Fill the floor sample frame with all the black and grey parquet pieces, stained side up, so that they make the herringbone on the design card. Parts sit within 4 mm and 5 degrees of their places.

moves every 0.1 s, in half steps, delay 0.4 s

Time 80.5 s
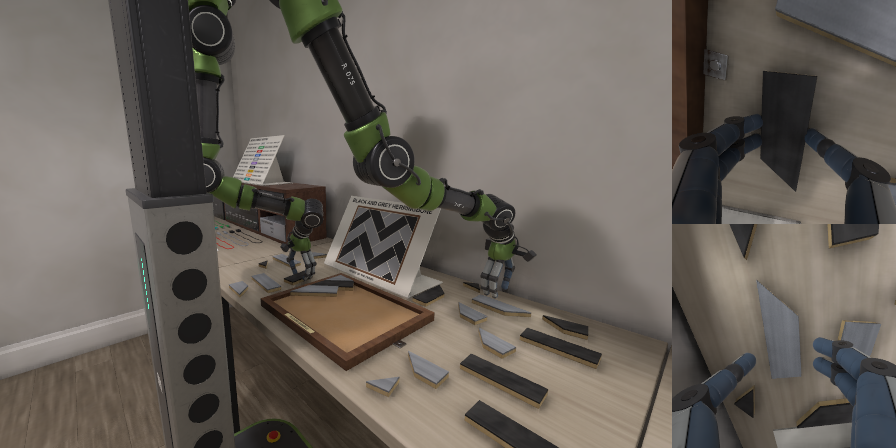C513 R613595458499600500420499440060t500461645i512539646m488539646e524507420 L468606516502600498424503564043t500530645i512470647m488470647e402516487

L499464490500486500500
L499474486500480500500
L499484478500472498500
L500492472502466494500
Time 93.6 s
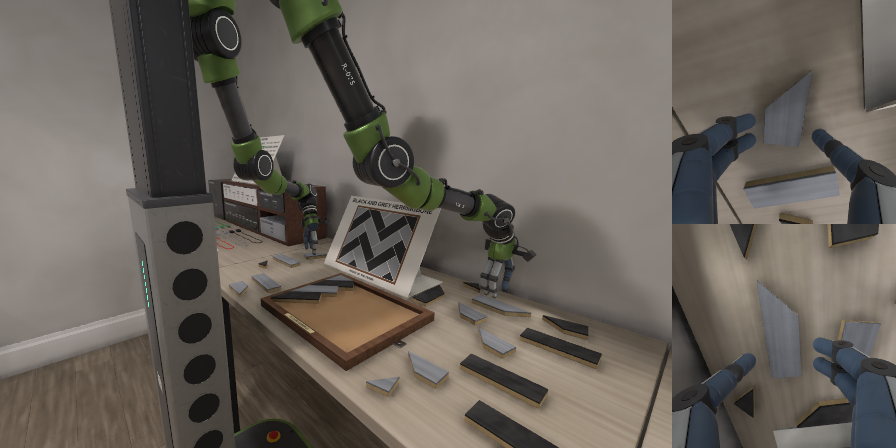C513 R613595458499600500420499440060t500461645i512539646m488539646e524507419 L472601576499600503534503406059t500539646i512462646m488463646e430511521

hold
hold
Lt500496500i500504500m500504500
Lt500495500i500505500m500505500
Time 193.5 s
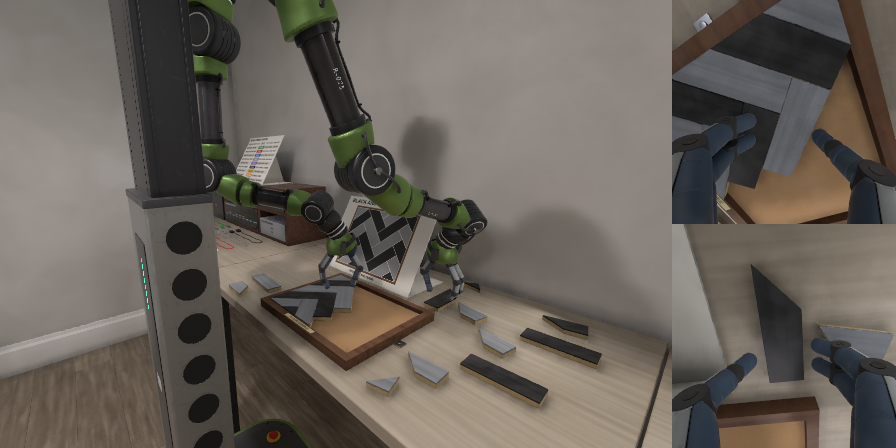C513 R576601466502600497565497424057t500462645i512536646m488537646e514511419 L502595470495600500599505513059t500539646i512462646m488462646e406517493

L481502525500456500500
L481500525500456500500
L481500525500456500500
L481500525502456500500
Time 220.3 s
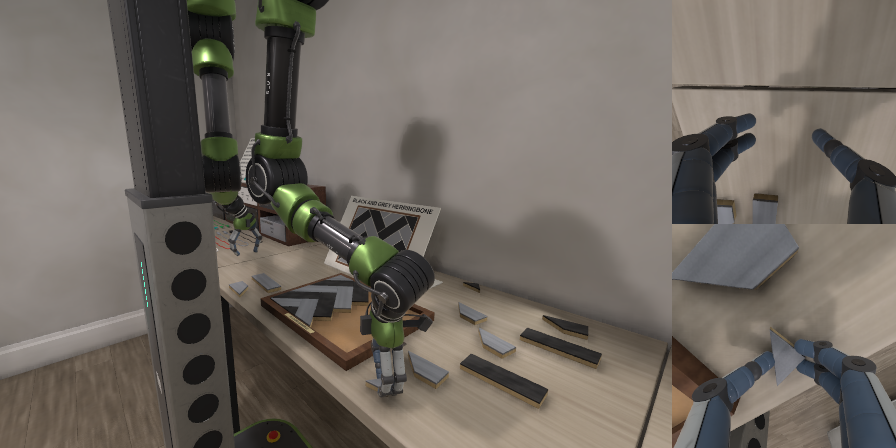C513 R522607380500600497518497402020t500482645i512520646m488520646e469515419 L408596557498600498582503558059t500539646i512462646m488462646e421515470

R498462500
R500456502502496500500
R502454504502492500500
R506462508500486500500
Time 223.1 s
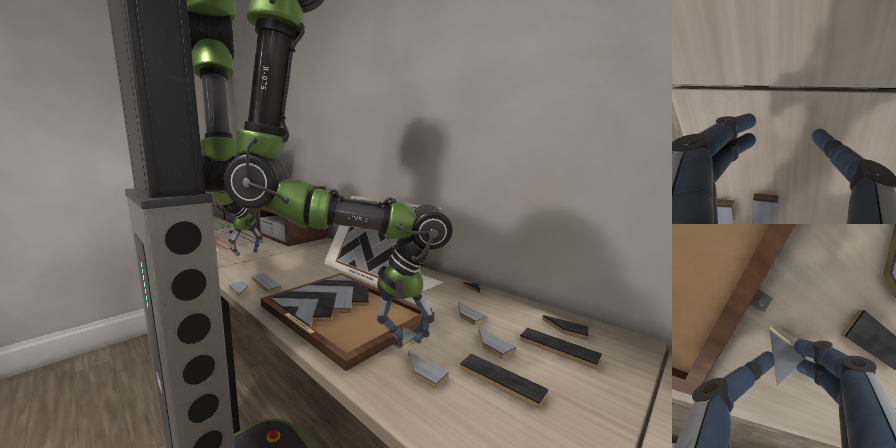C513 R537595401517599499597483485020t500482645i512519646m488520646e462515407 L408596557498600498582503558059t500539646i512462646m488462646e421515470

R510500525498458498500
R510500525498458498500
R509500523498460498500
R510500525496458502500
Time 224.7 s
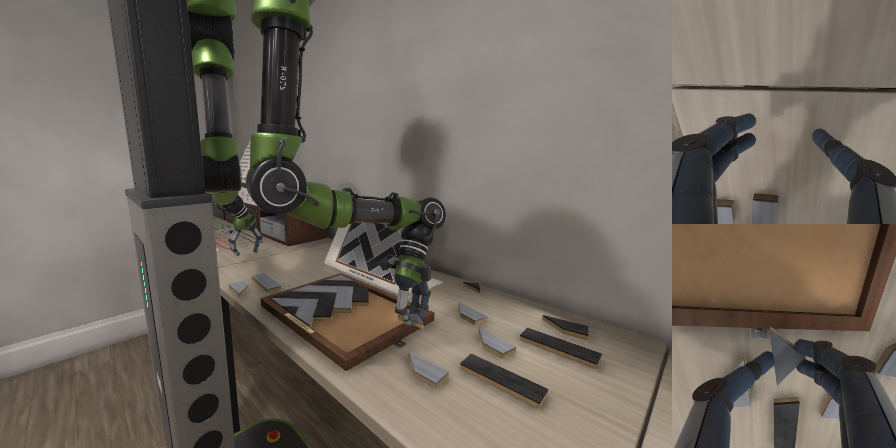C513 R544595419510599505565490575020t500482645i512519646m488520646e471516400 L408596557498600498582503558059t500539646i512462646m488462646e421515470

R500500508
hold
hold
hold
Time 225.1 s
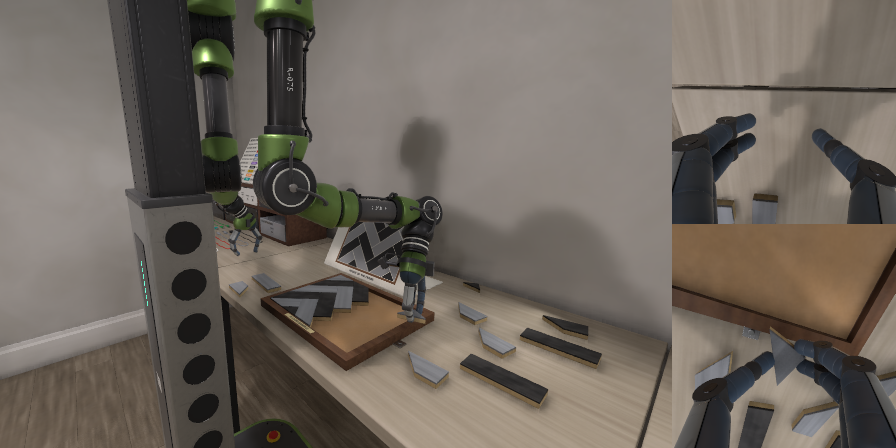C513 R545595423503600504545495589020t500482645i512519646m488520646e475517400 L408596557498600498582503558059t500539646i512462646m488462646e421515470

R498498508500486500500
R499498516500472500500
R499500524500460500500
R502500526500458500500
R500500526500458500500
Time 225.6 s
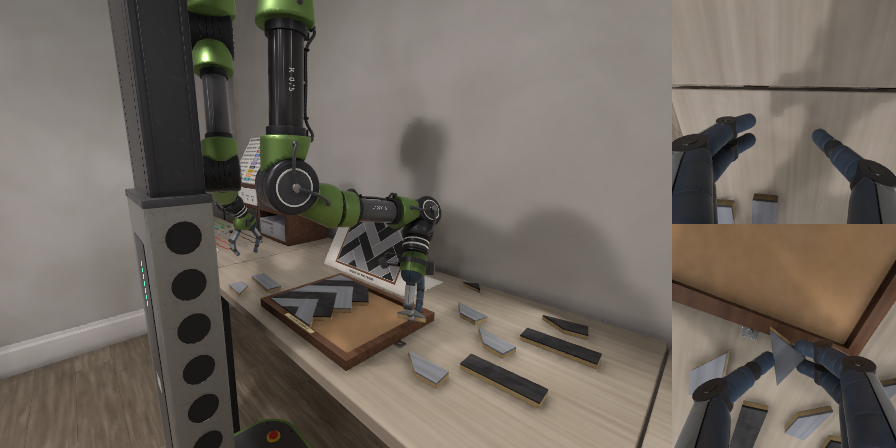C513 R545595424502600503539496592020t500482645i512519646m488520646e476517401 L408596557498600498582503558059t500539646i512462646m488462646e421515470

R500500526500458500500
R497500524500458500500
R495500524500458500500
R495498524500458500500
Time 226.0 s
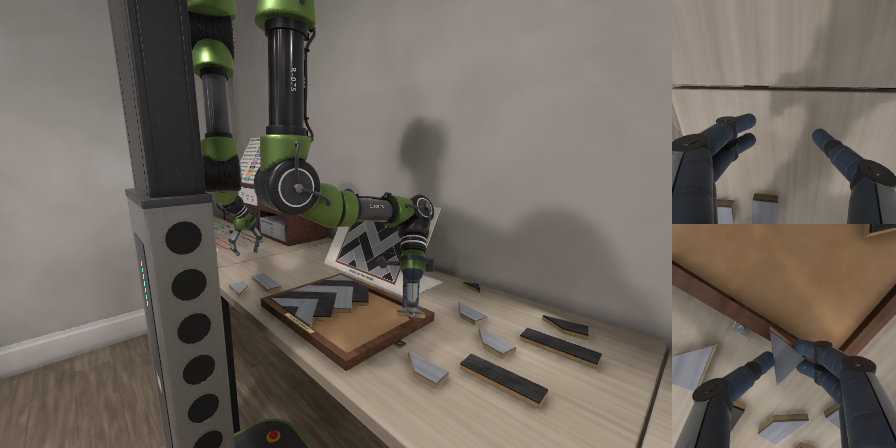C513 R545595428501600503520497598020t500482645i512519646m488520646e477517400 L408596557498600498582503558059t500539646i512462646m488462646e421515470

R495498524502460500500
R495498524502460498500
R496498526502458498500
R496498526500458500500
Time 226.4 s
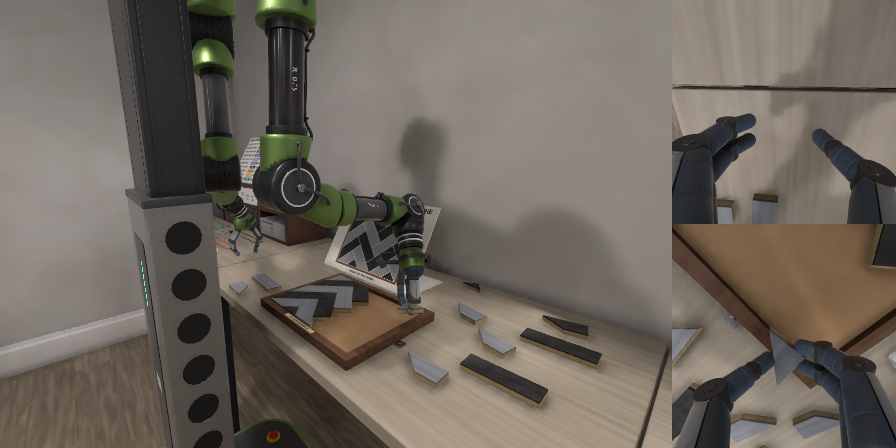C513 R545595433500600503491497600020t500482645i512519646m488520646e477517399 L408596557498600498582503558059t500539646i512462646m488462646e421515470

R496498526500458500500
R496500526500458500500
R493500524502458500500
R493500524500458500500
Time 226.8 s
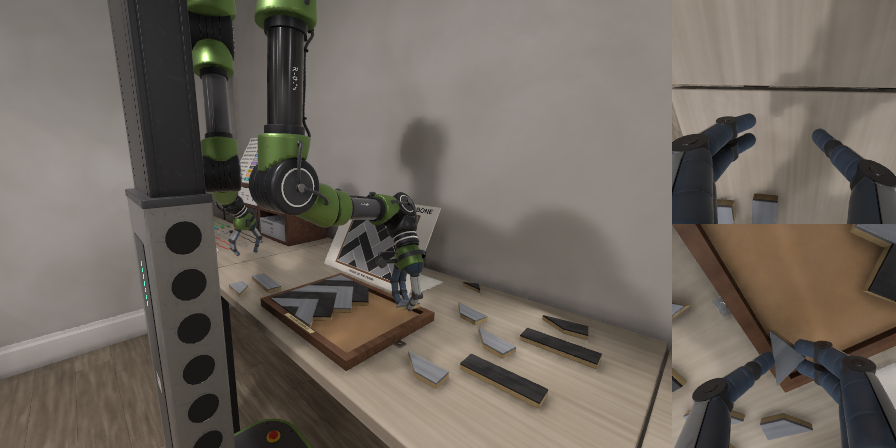C513 R544595438499600503466497594020t500482645i512519646m488520646e476517397 L408596557498600498582503558059t500539646i512462646m488462646e421515470

R491500525500460500500
R491498525500460498500
R491498525502458500500
R491498525502458500500
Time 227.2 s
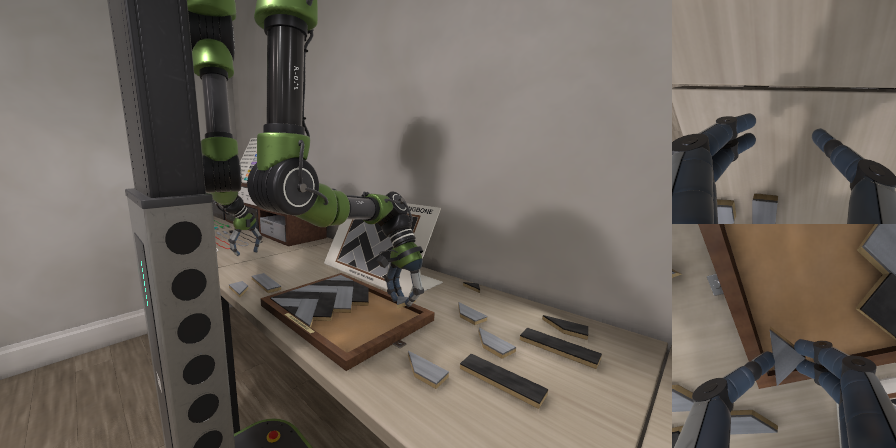C513 R543595443498600503443497582020t500482645i512519646m488520646e476516396 L408596557498600498582503558059t500539646i512462646m488462646e421515470

R489498525502458500500t500506499i500493498m500493499
R487498525500458498500
R487498525500458498500
R487500525500458500500
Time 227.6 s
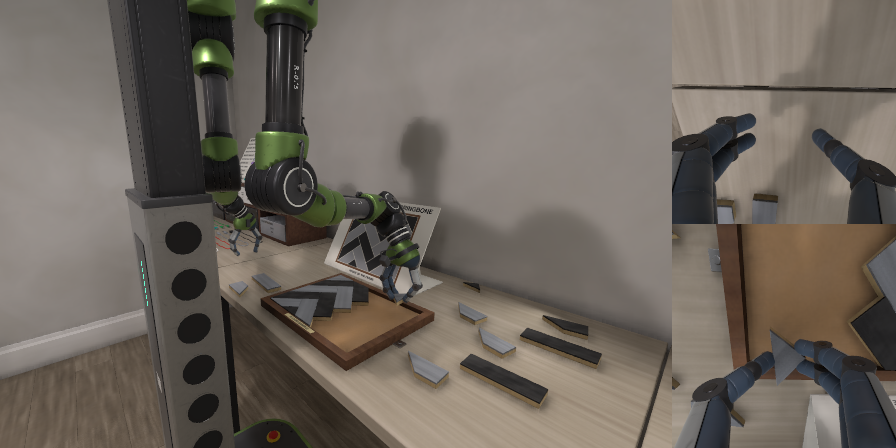C513 R542595447498600502426497567020t500482645i512519646m488520646e475516395 L408596557498600498582503558059t500539646i512462646m488462646e421515470

R487500525500460500500
R488500527502460500500
R488500527502458500500
R487500525502458500500
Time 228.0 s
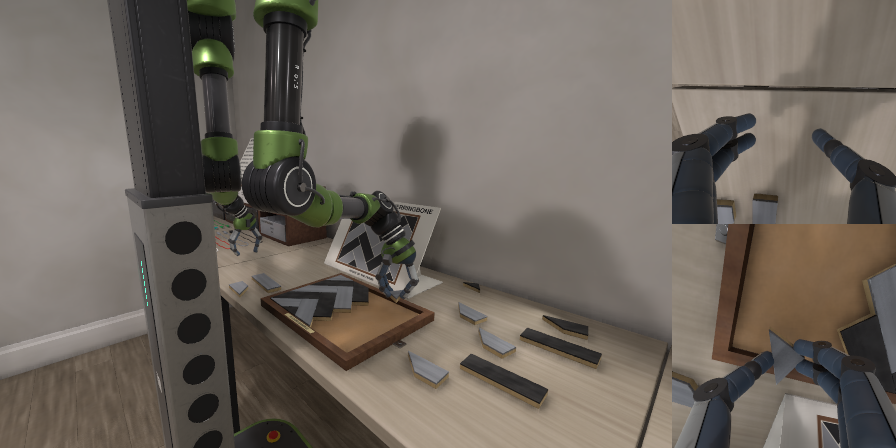C513 R540594452498600501410498543020t500481646i512519646m488519646e475516393 L408596557498600498582503558059t500539646i512462646m488462646e421515470

R485498525500458500500
R485498525500458500500
R484498527500458500500
R483498525500460500500
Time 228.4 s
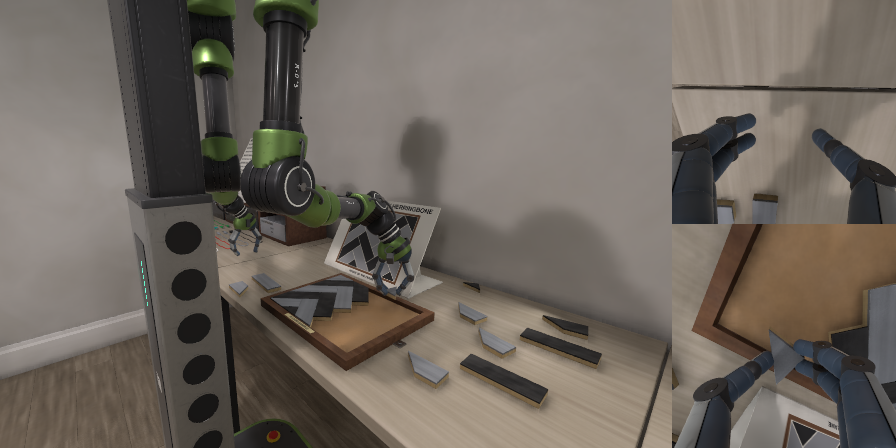C513 R538595457498600501402497518020t500481646i512519646m488519646e475516391 L408596557498600498582503558059t500539646i512462646m488462646e421515470

R483498525500460500500
R483500525500458502500
R483500525502458502500
R481500525502458502500
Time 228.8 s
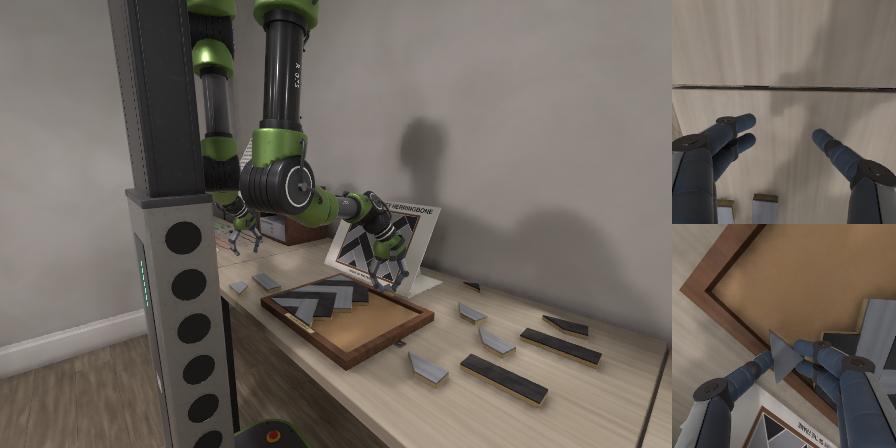C513 R535595462497600500400497492020t500481646i512519646m488519646e475516390 L408596557498600498582503558059t500539646i512462646m488462646e421515470

R481500525500460502500
R481502525500460502500
R481502525500462500500
R483504521500466500500
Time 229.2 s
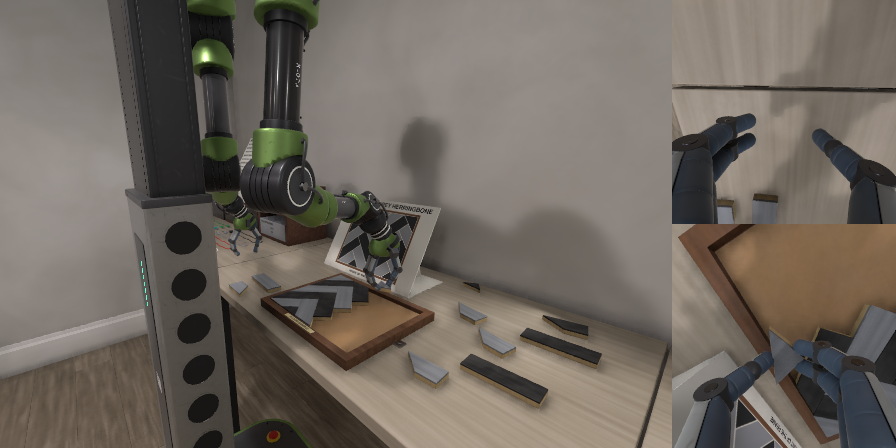C513 R533595466497600499406497467020t500481646i512519646m488519646e475516390 L408596557498600498582503558059t500539646i512462646m488462646e421515470

R485508517500472500500
R491510511500480502500
R492512506500486502500
R496508504
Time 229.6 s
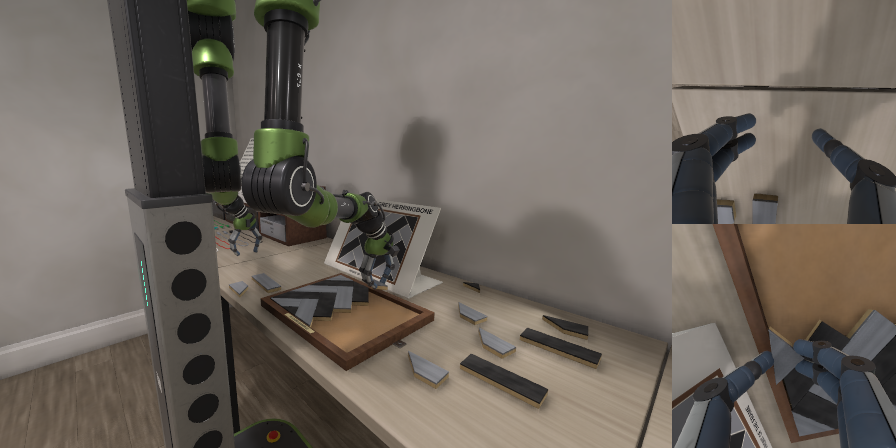C513 R529595471497600498416496445020t500481646i512519646m488519646e476516390 L408596557498600498582503558059t500539646i512462646m488462646e421515470

R498506502
hold
hold
hold
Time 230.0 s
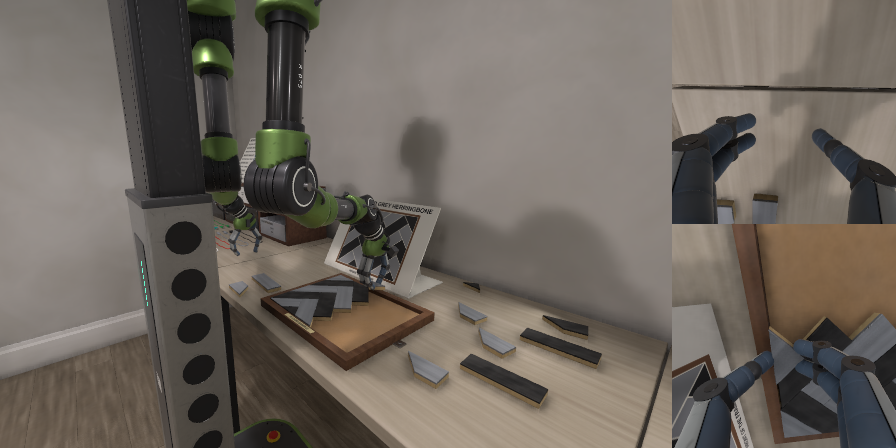C513 R528597473497600497423495436020t500481646i512519646m488519646e476516391 L408596557498600498582503558059t500539646i512462646m488462646e421515470

R500502498
R500506498t500508497i500495499m500495498
R500510500
R500512500
R498510500
R498510498
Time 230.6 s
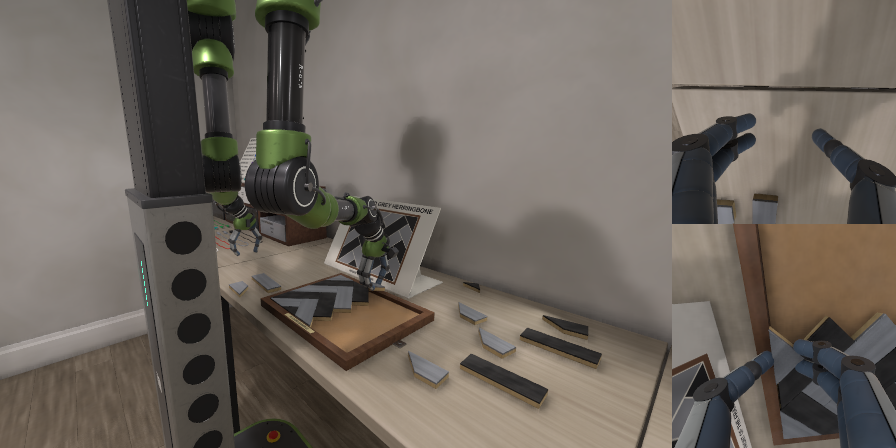C513 R528598473496600497424495435020t500481646i512519646m488519646e477516391 L408596557498600498582503558059t500539646i512462646m488462646e421515470

hold
hold
hold
Rt500505498i500495498m500495498
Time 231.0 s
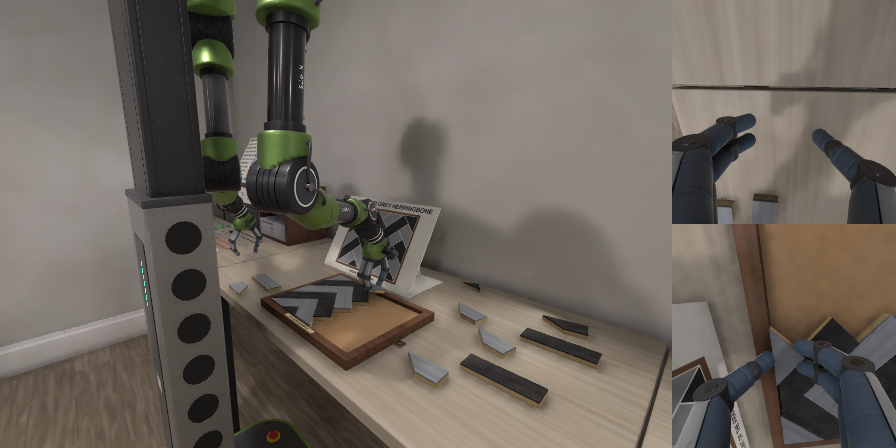C513 R528600474496600497424495435020t500482645i512519646m488519646e477516392 L408596557498600498582503558059t500539646i512462646m488462646e421515470

Rt500502499i500498499m500498499
Rt500499500i500501500m500501500
Rt500498500i500503500m500502500
Rt500497500i500504500m500504500
Rt500497500i500504500m500504500
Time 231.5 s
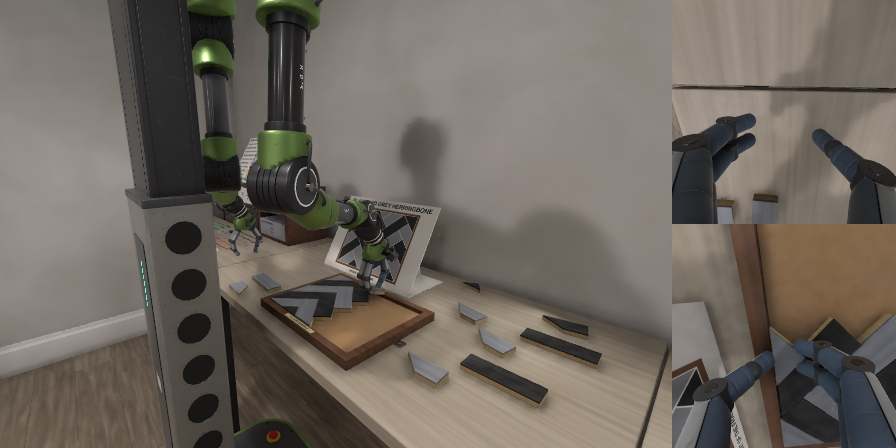C513 R528600474496600497424495435020t500482645i512519646m488519646e477516392 L408596557498600498582503558059t500539646i512462646m488462646e421515470

Ri500502500
Rt500497500m500500501
hold
Rm500499500
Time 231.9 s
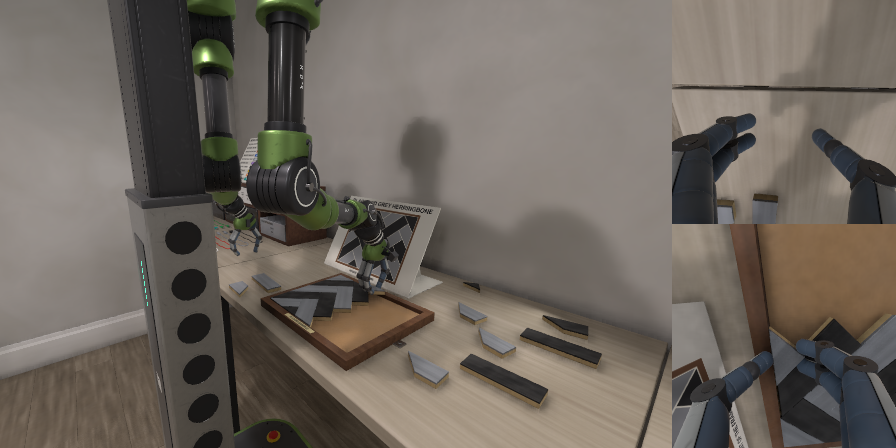C513 R528600474496600497424495435024t500480645i512521646m488521646e477516392 L408596557498600498582503558059t500539646i512462646m488462646e421515470

hold
hold
R500496500t500491500i500508500m500509500
R500492500t500485500i500514500m500515500
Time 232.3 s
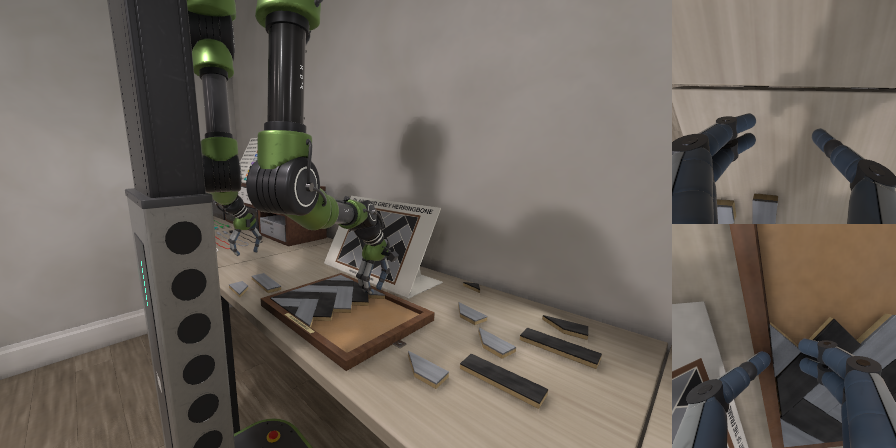C513 R528600474496600497424495435030t500476645i512524646m488523647e477516392 L408596557498600498582503558059t500539646i512462646m488462646e421515470

R500488500502500498500t500487500
R500484498502502498500
R500482494502504498500
R504482492500508500500
R509484487500514500500
R513488481500522500500
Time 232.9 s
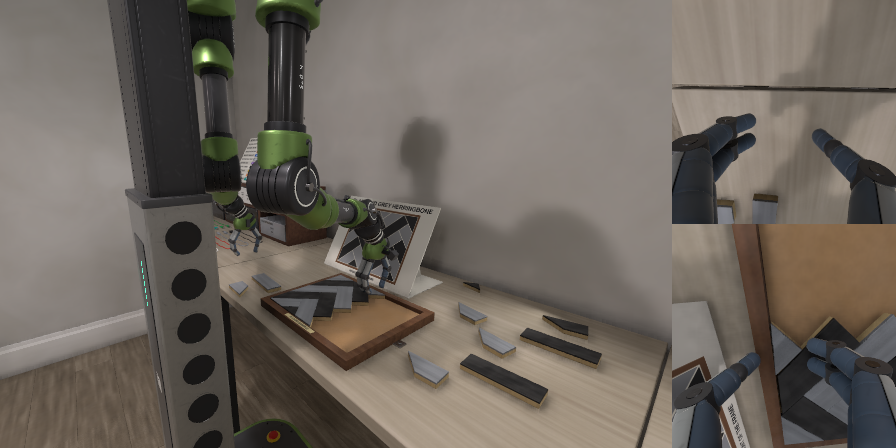C513 R528599474497600497424496435053t500464646i512534646m488534647e477516392 L408596557498600498582503558059t500539646i512462646m488462646e421515470

R518492473500530500500
R522494469500536498500
R524496465500540498500
R524498463500542500500
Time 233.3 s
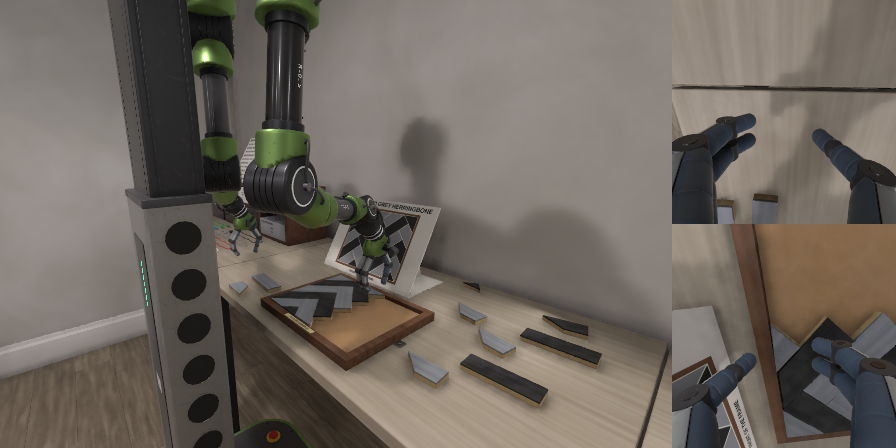C513 R528596473497600498421497439059t500461645i512537646m488537646e476516390 L408596557498600498582503558059t500539646i512462646m488462646e421515470

R522498461500544500500
R522500461498544500500
R522500461498544498500
R522500461498544498500
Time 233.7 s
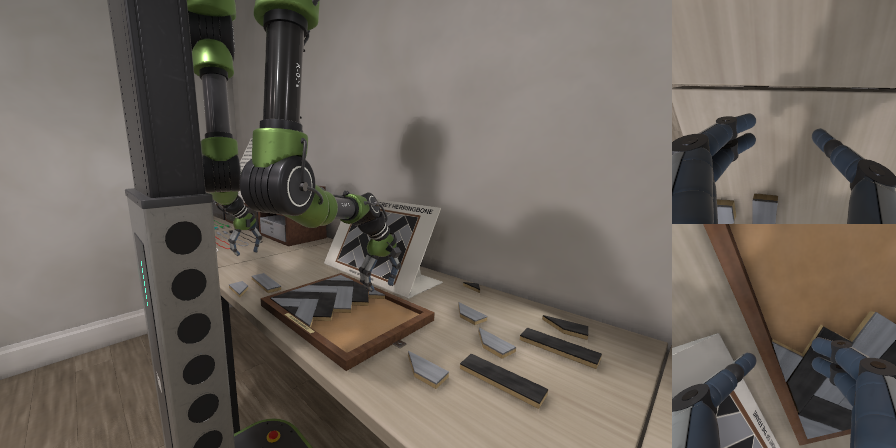C513 R532595468497600499410497456059t500461645i512537646m488537646e475516390 L408596557498600498582503558059t500539646i512462646m488462646e421515470

R520500459500544500500
R517500457500544500500
R517500457500544500500
R517498457498544500500
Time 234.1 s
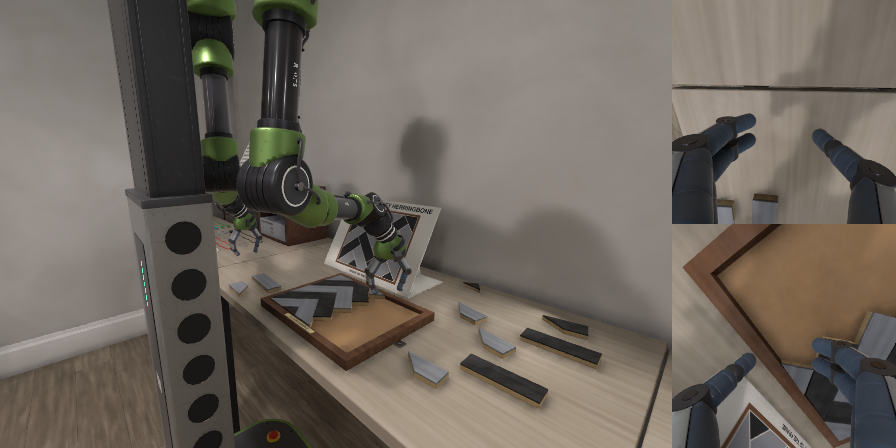C513 R536595461497600499402497482059t500461645i512537646m488537646e474515390 L408596557498600498582503558059t500539646i512462646m488462646e421515470

R517498457498544500500
R516500459498544500500
R514500459500544498500
R514500459500544498500
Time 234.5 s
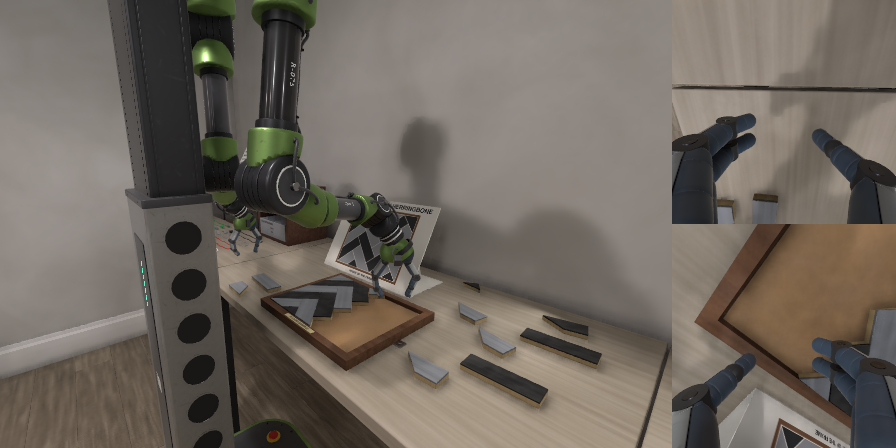C513 R540595454496600501400496509059t500461645i512537646m488537646e472515390 L408596557498600498582503558059t500539646i512462646m488462646e421515470

R511500457500544500500
R511500457498544500500
R511500457498544500500
R511500457498544500500
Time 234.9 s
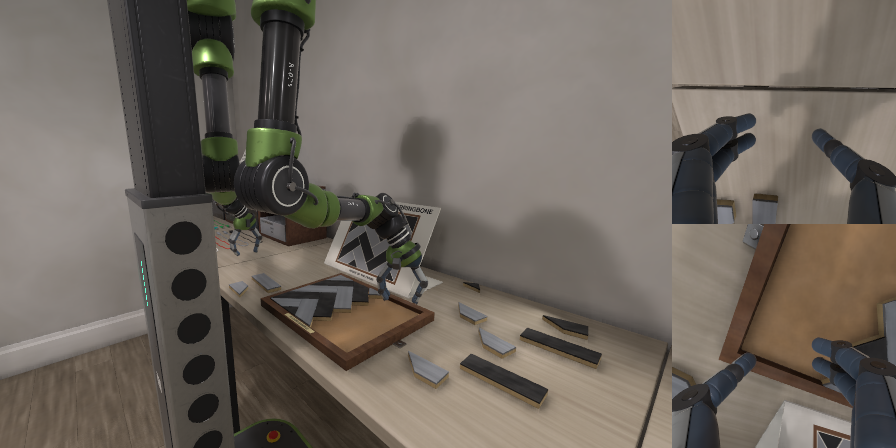C513 R543595446497600501407496536059t500461645i512537646m488537646e472515391 L408596557498600498582503558059t500539646i512462646m488462646e421515470

R509498457500544500500
R509498455500544500500
R507498455498544500500
R507500457498544500500
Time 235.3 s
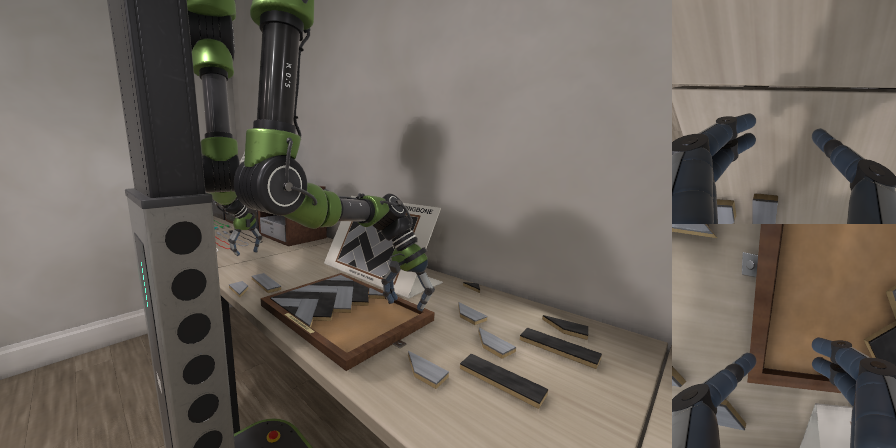C513 R545595439497600502420497560059t500461645i512537646m488537646e471516393 L408596557498600498582503558059t500539646i512462646m488462646e421515470

R505500458498544500500
R505500458500544500500
R503498456500544500500
R503498456500544500500
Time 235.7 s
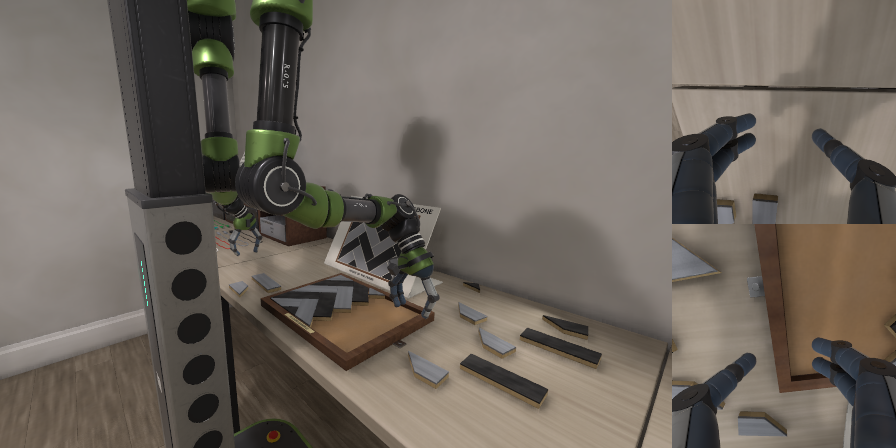C513 R547595431498600503439496579059t500461645i512537646m488537646e470516394 L408596557498600498582503558059t500539646i512462646m488462646e421515470

R503498456498544500500
R501498456498544500500
R501498456498544500500
R499500456498546500500
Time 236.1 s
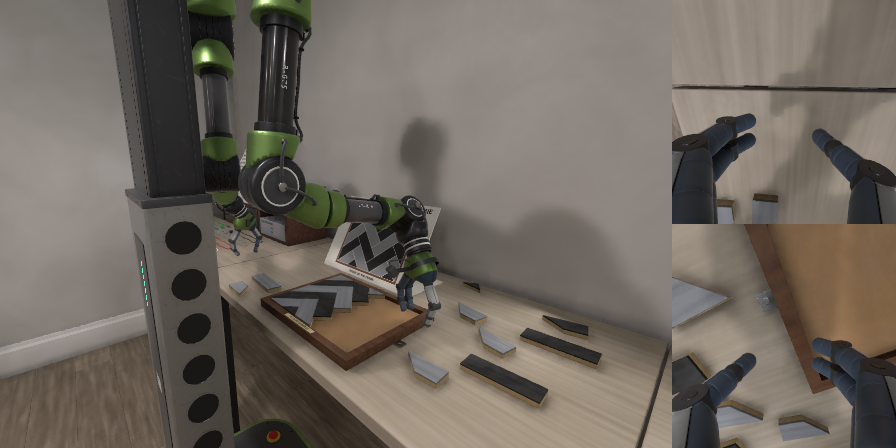C513 R548595424498600503463496593059t500461645i512537646m488537646e470516396 L408596557498600498582503558059t500539646i512462646m488462646e421515470

R499500454500546500500
R497500454500544500500
R495500454500544500500
R495500454498544500500
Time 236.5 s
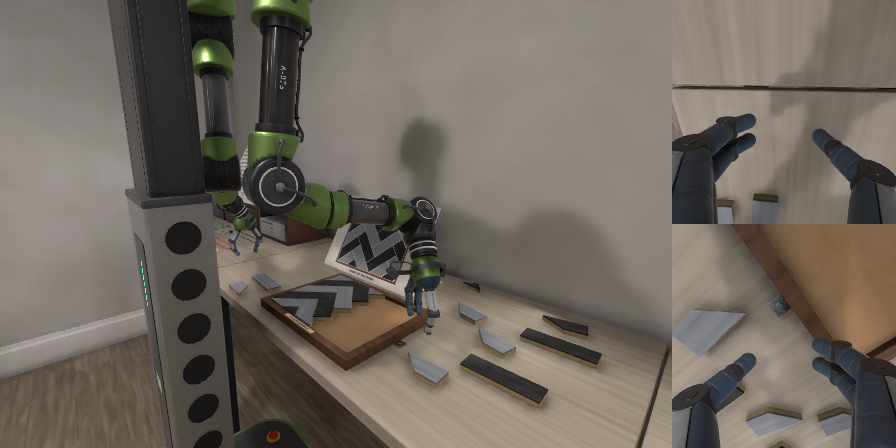C513 R548595416499600503490497599059t500461645i512537646m488537646e471516399 L408596557498600498582503558059t500539646i512462646m488462646e421515470

R493500454498544500500
R495500454498544500500
R493500454500544500500
R493500454500544500500
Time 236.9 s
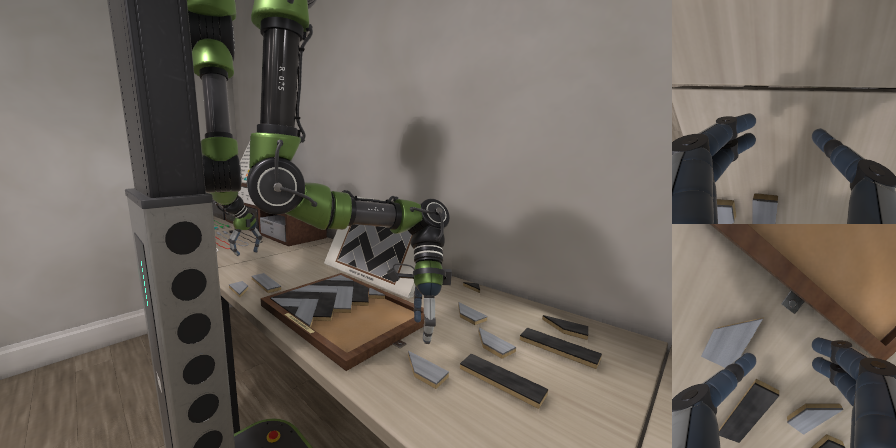C513 R548595409500600504514497599059t500461645i512537646m488537646e471516401 L408596557498600498582503558059t500539646i512462646m488462646e421515470

R491502456500542500500
R492506458498540500500
R492510462498536500500
R492514468498530500500
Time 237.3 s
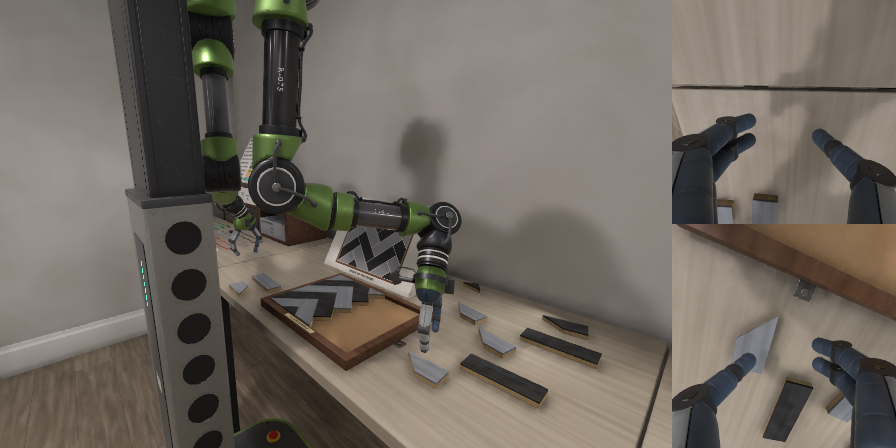C513 R547595401501600503540497591059t500461645i512537646m488537646e472516403 L408596557498600498582503558059t500539646i512462646m488462646e421515470

R495516476500522500500
R497516484500514500500
R497514490
R498510496
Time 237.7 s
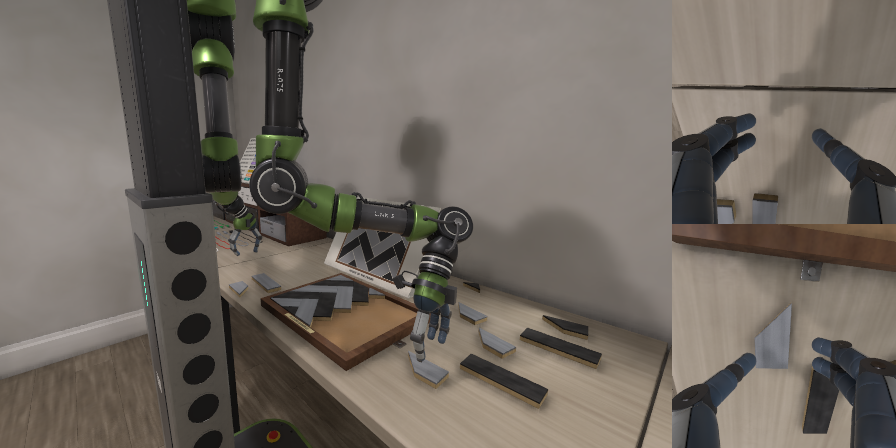C513 R546596392502600502565497576059t500461645i512537646m488537646e474517404 L408596557498600498582503558059t500539646i512462646m488462646e421515470

hold
R498502500
hold
hold
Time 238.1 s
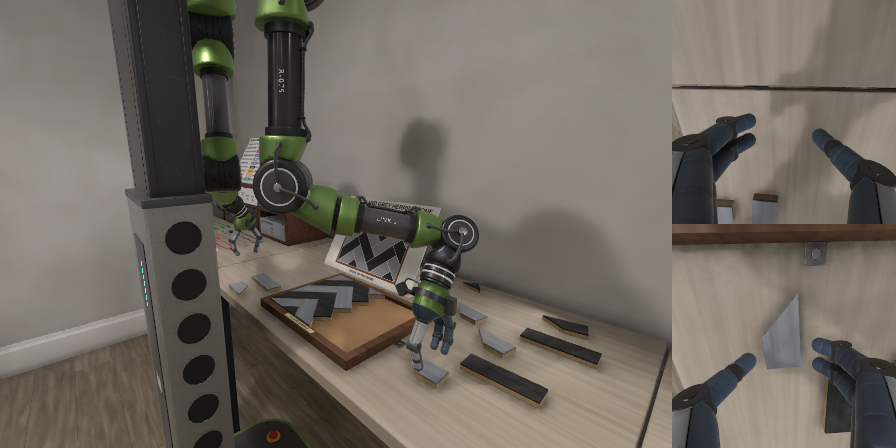C513 R545599389502600502572497569059t500461645i512537646m488537646e475517405 L408596557498600498582503558059t500539646i512462646m488462646e421515470

R498506498
R498514496
R498524496
R498530496
R498528498
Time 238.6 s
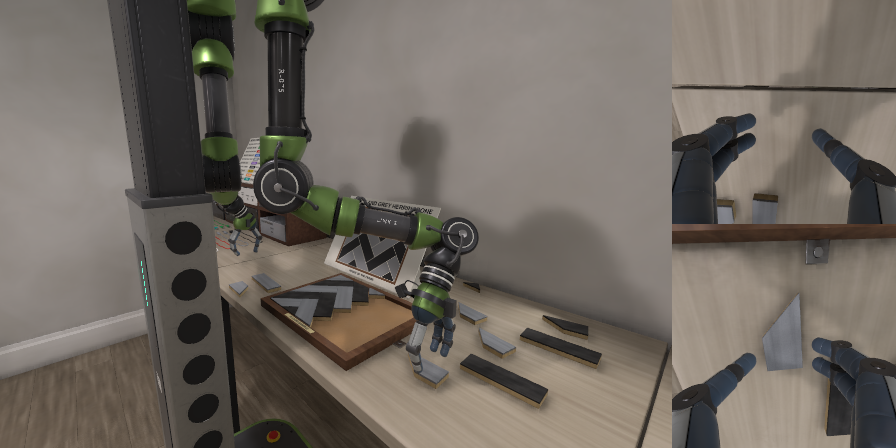C513 R545600389502600502572497569059t500461645i512537646m488537646e475517405 L408596557498600498582503558059t500539646i512462646m488462646e421515470

R500520498
R500510500
R500504500
hold
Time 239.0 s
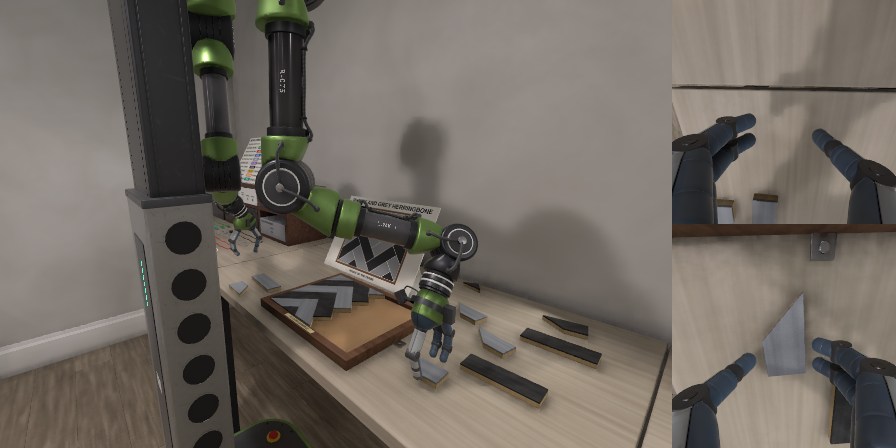C513 R545604389502600502572497569059t500461645i512537646m488537646e476517405 L408596557498600498582503558059t500539646i512462646m488462646e421515470

hold
Rt500505500i500495500m500495500
hold
Rt500505500m500495500
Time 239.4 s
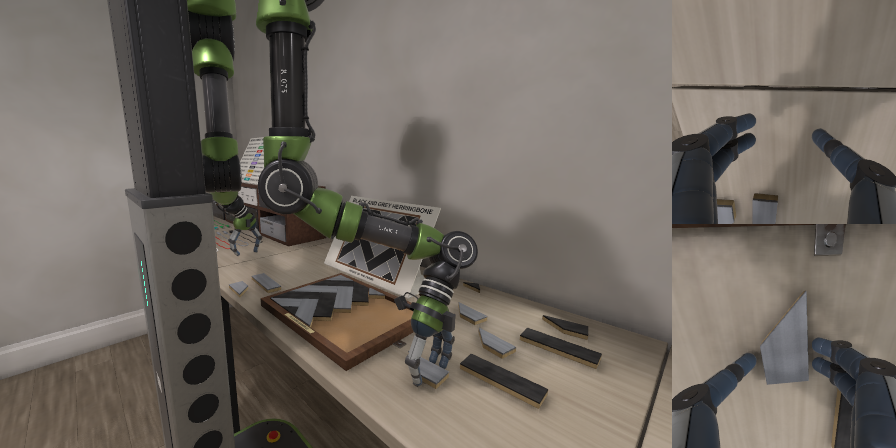C513 R545607389502600502572497569059t500461645i512537646m488537646e477517405 L408596557498600498582503558059t500539646i512462646m488462646e421515470

Rt500505500i500495500m500495500
Rt500505500i500495500m500495500
Rt500505500i500495500m500495500
Rt500501500i500499500m500499500
Rt500504499i500498500m500498500
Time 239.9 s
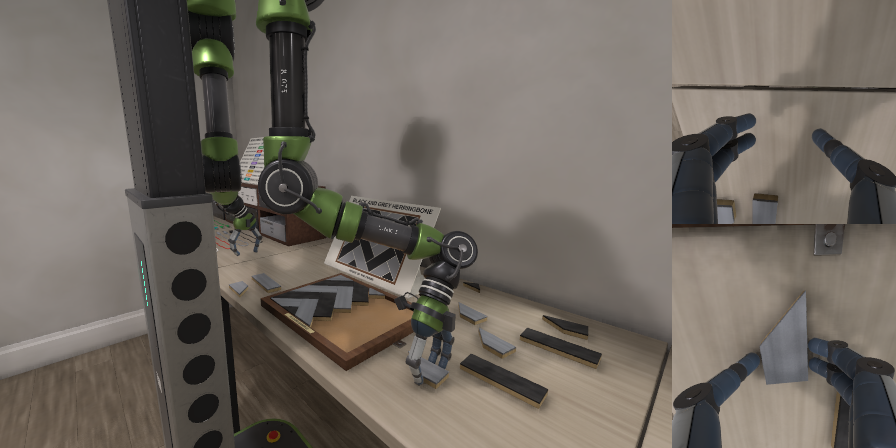C513 R545606389502600502572497569050t500466646i512533646m488533646e477517405 L408596557498600498582503558059t500539646i512462646m488462646e421515470

Rt500507498i500495499m500495499
Rt500509498i500493499m500493499
hold
Rt500509498i500492498m500492498
hold
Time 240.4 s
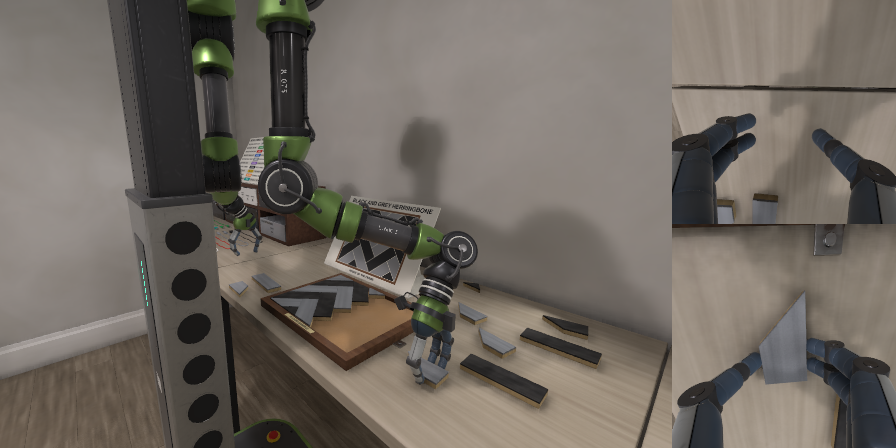C513 R545606389502600502572497569045t500469646i512531647m488531647e477517405 L408596557498600498582503558059t500539646i512462646m488462646e421515470

hold
R500494500i500493499
R500486500
R500472500502500500500
R498462500
R496456502502504500500
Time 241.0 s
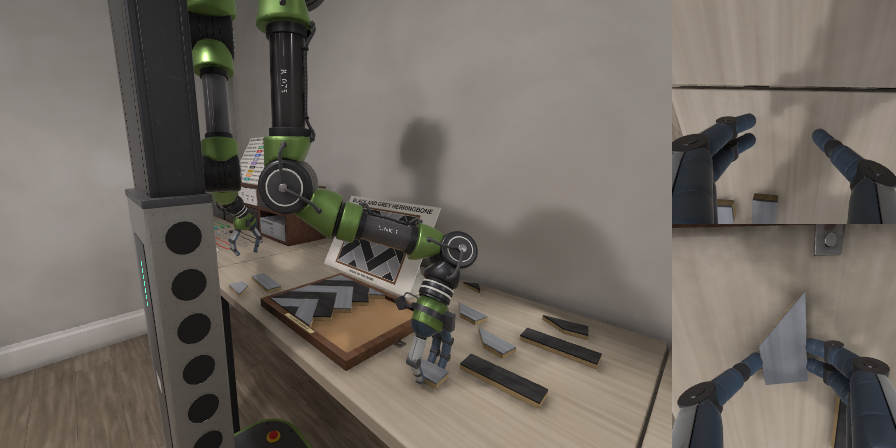C513 R545607389502600502572497569043t500470645i512530646m488530646e477517405 L408596557498600498582503558059t500539646i512462646m488462646e421515470

R496456506500508500500
R495462514500514496500
R493472520500520492500
R490484529501528490500
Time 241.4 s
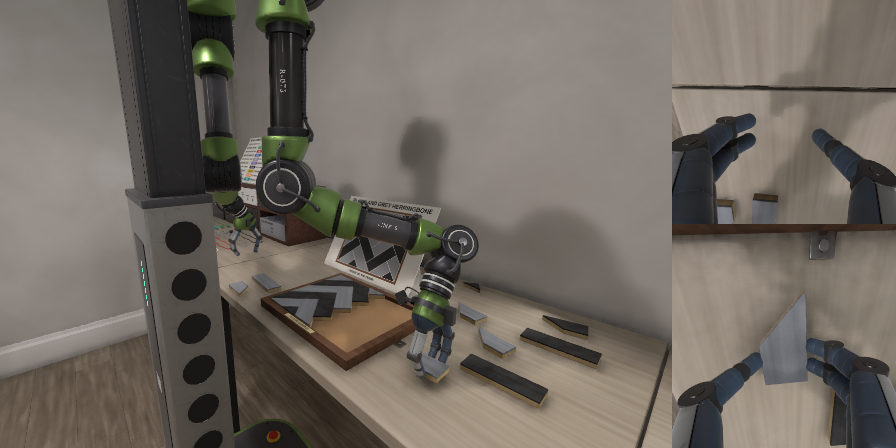C513 R545603389502600503572497569043t500470645i512530647m488530646e476517405 L408596557498600498582503558059t500539646i512462646m488462646e421515470

R490492535503534490500
R488496539503538490500
R491498543505540490500
R489498543505542490500
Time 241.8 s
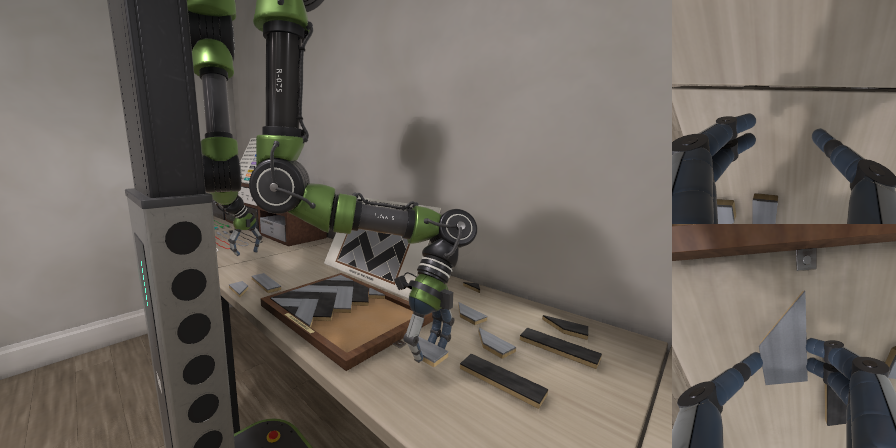C513 R545596391505600502577495563043t500470645i512530647m488530646e473517405 L408596557498600498582503558059t500539646i512462646m488462646e421515470

R489498543507542490500
R491498543508542494500
R491498543508542498500
R491500543508542500500
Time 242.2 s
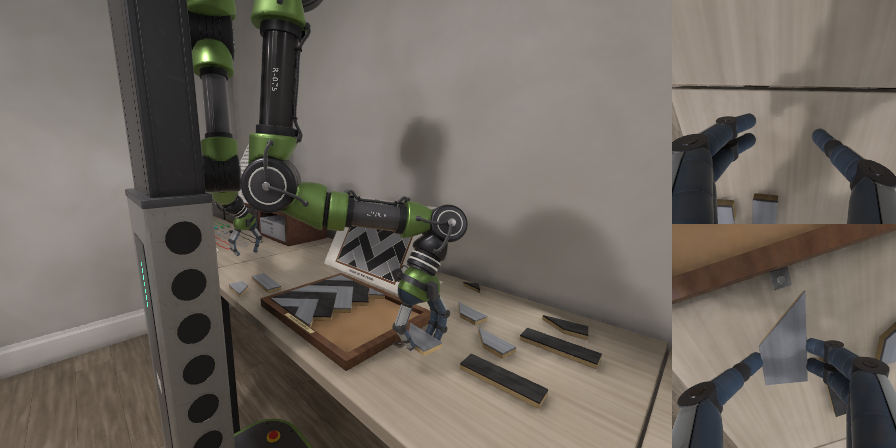C513 R543595397511599502588490547043t500470645i512530647m488530646e469516404 L408596557498600498582503558059t500539646i512462646m488462646e421515470

R491500543508540500500
R491500545508540504500
R491498547508540506500
R493498547506542508500
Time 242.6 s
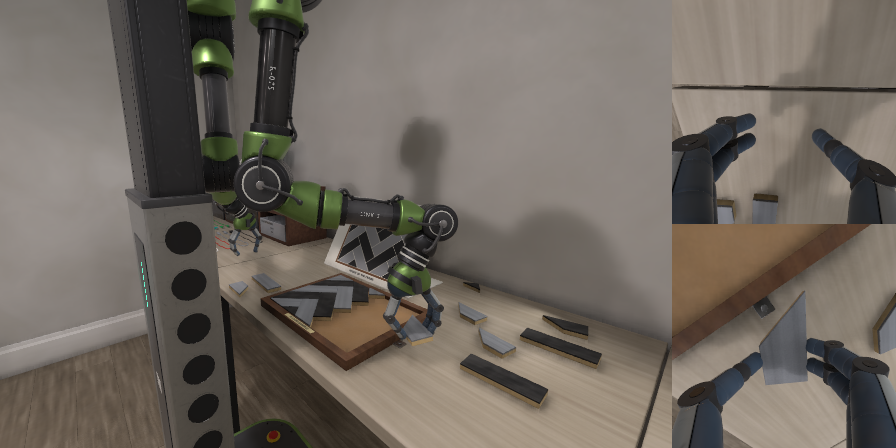C513 R542594406517599501597483519043t500470645i512530647m488530646e466516403 L408596557498600498582503558059t500539646i512462646m488462646e421515470

R493498545505542510500
R493500545505542512500
R491500545503542512500
R493500545503542512500
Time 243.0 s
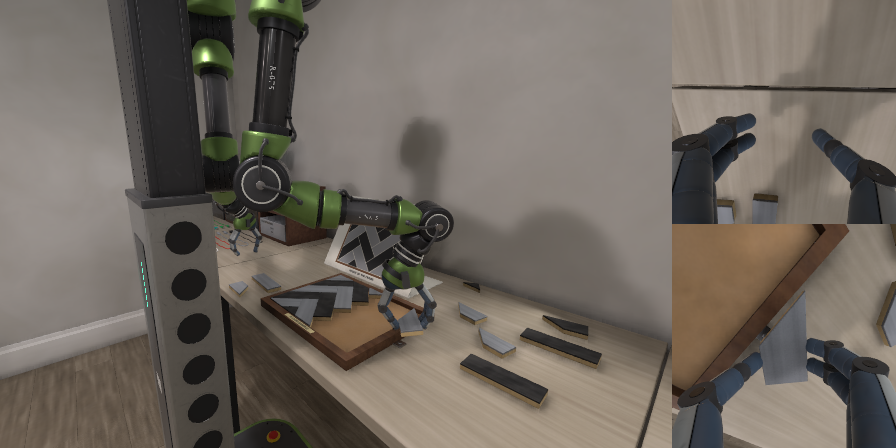C513 R540595413516599501599484497043t500470645i512530647m488530646e466515402 L408596557498600498582503558059t500539646i512462646m488462646e421515470

R493498545503542512500
R493500543501542510500
R490500541500542506500
R490500541500542504500
